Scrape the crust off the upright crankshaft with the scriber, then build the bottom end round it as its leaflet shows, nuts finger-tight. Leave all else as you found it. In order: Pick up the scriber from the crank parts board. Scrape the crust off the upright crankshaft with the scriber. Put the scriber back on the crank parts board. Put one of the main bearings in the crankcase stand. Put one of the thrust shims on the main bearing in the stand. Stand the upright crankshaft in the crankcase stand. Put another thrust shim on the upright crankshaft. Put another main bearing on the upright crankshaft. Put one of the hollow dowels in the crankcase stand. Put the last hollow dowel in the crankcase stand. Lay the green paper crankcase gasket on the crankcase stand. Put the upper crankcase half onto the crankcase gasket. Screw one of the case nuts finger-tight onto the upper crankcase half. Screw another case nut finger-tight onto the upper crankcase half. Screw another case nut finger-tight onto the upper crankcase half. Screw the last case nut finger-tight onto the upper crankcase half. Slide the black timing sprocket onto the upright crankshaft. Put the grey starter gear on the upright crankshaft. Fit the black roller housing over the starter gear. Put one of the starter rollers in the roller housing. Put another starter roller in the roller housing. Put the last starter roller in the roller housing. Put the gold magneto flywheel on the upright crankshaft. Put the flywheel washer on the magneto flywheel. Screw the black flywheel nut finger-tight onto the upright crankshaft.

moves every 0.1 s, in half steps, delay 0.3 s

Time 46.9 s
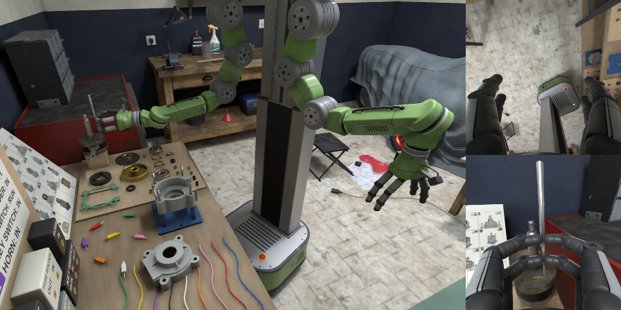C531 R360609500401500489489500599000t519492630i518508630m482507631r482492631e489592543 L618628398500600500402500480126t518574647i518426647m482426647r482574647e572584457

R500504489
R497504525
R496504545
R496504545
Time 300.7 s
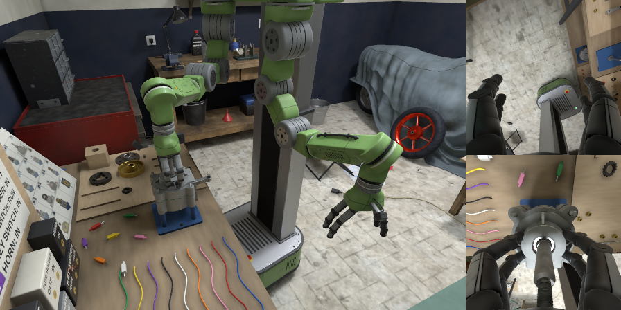C531 R452618418500600500460500592059t518463646i518538646m482537646r482463646e472563492 L585642384500600500400500497126t518574647i518426647m482426647r482574647e550599450

Rt500493500i500505500m500506500r500494500
Rt500490501i500508501m500509501r500490501
Rt500486501i500513501m500513501r500486501
Rt500489500m500511500r500488500
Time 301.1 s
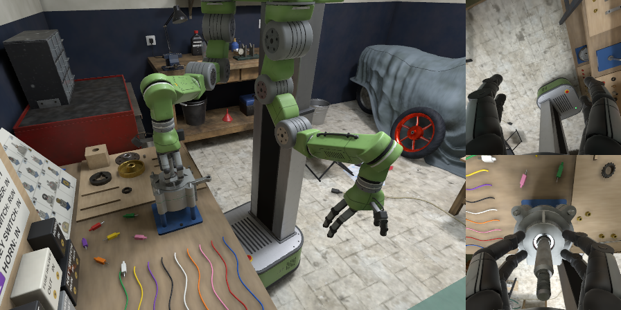C531 R452616418500600499460501592060t519463646i518539646m482538646r482463646e471563493 L585642384500600499400500497126t518574647i518426647m482426647r482574647e550599450

Ri500507500r500493500
hold
R501498504t500499500
hold
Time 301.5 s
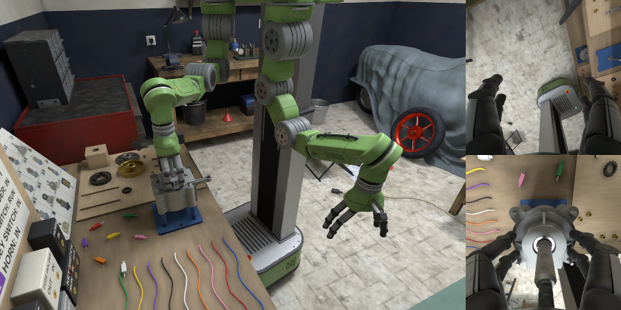C531 R452618418500600500460500592087t519448646i518551647m482551647r482449647e472564492 L585642384500600500400500497126t518574647i518426647m482426647r482574647e550599450

hold
hold
hold
R501492504
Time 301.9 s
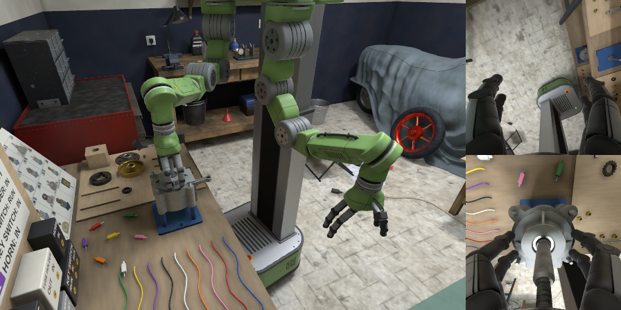C531 R452618418500600500460500592090t519447646i518553647m482552646r482447647e472564492 L585642384500600500400500497126t518574647i518426647m482426647r482574647e550599450

R501478504
R499462504
R500448502
R500442502
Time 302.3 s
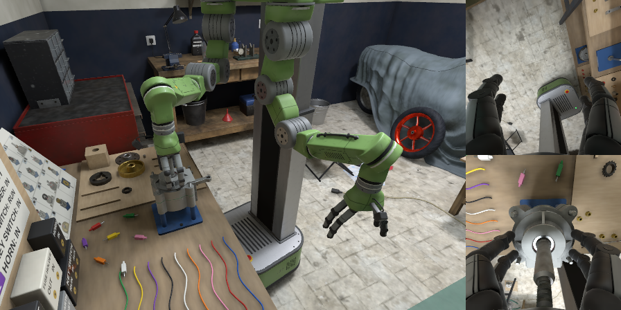C531 R452617418500600500460500592090t519447646i518553647m482552646r482447647e472563493 L585642384500600500400500497126t518574647i518426647m482426647r482574647e550599450

R502444502
R502458502
R501480504
hold
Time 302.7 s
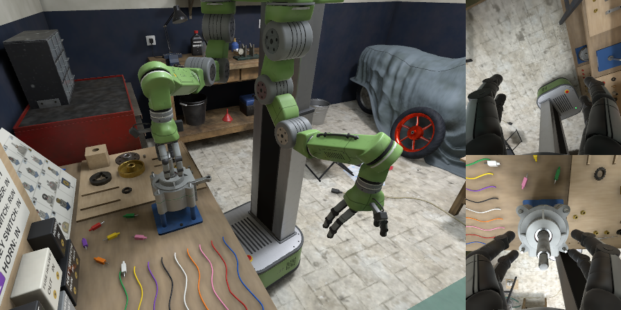C531 R452607418500600500460500592090t519447646i518553647m482552646r482447647e471558492 L585642384500600500400500497126t518574647i518426647m482426647r482574647e550599450

hold
hold
R500472502500510500500t500506500i500495500m500494500r500505500
R497444506500524500500t500512500i500490500m500489500r500510500
R491420515500542500500t500512500i500488500m500487500r500512500
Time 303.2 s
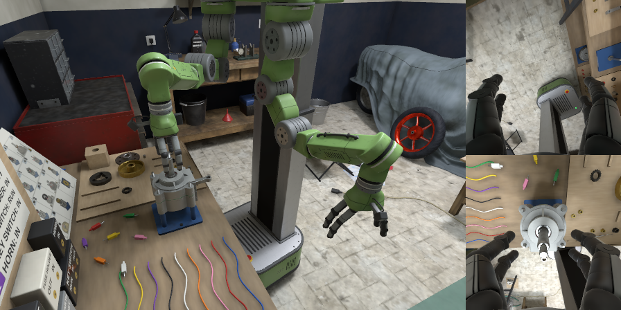C531 R452603418500600500460500592090t519447646i518553647m482552646r482447647e471555492 L585642384500600500400500497126t518574647i518426647m482426647r482574647e550599450

R487420528500554500500i500488500m500487500r500512500e493466505
R483452546500562500500t500504500i500488500m500488500r500512500
R479494561502568500500t500504500i500488500m500488500r500512500
R478536565502570500500t500508500i500488500m500488500r500512500
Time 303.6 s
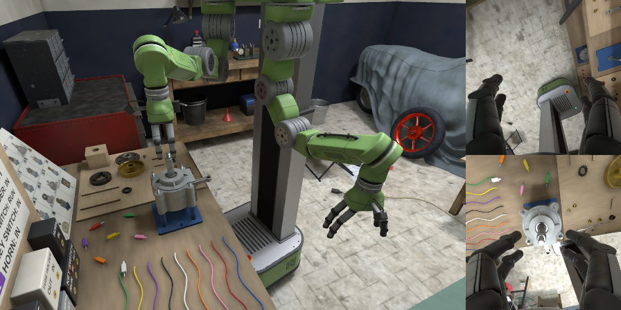C531 R450591420500600500481500598068t519459646i518542647m482541646r482458647e471550492 L585642384500600500400500497126t518574647i518426647m482426647r482574647e550599450

R481558560502570500500t500512500i500488500m500488500r500512500e500552547
R486572554502568498500t500512500i500489500m500495500r500511500e502558543 Le500500498
R487576548502568498500t500512500i500494500m500495500r500506500
R486580544502570500500t500501500i500497499r500503499e503562537 Le500498500
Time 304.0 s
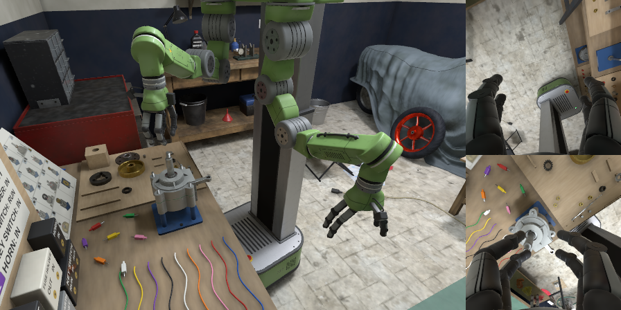C531 R446592431500600499529501596046t519466646i518528647m482527646r482472647e470553499 L585642384500600500400500497126t518574647i518426647m482426647r482574647e550599450

R486582542502570500500t500504499i500491497m500489498r500509497
R487586540500568500500t500503500i500499500m500498500r500501500
R485590538500568500500t500505499i500496499m500497499r500504499
R485596536500568500500t500500501i500503501m500503501r500497501
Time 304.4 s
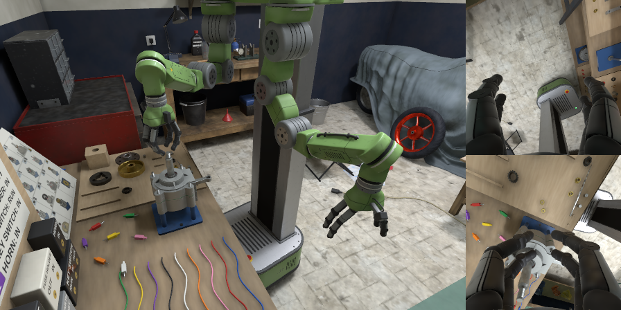C531 R443608440500600500571500570028t519476646i518520646m482520646r482480646e470566508 L585642384500600500400500497126t518574647i518426647m482426647r482574647e550599450

R484600532500568500500t500501501
R485598524500562502500r500497501
R487592518500552502500t500501500
R490572510500536500500m500501500
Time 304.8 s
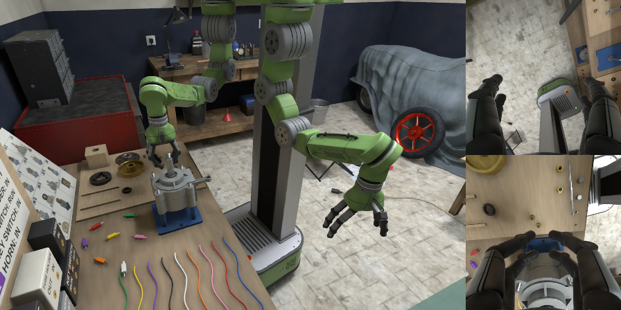C531 R440628448500600500596500528021t519480646i518517646m482517646r482483646e471582515 L585642384500600500400500497126t518574647i518426647m482426647r482574647e550599450

R493552505498522500500
R497528504498510502500
hold
hold
